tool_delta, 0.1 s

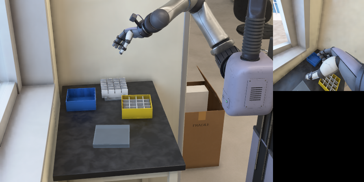R -69 493 1366, -61 76 -21, -33 0 94, 68, tips 13 -1 105, 18 79 106, 3 80 105, -10 79 102. Base. Camera 845, 0 44 90, 100 0 0

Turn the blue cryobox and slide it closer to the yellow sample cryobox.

R479555546497503504490t500507500i500493500m500495500r500495500 B500500500
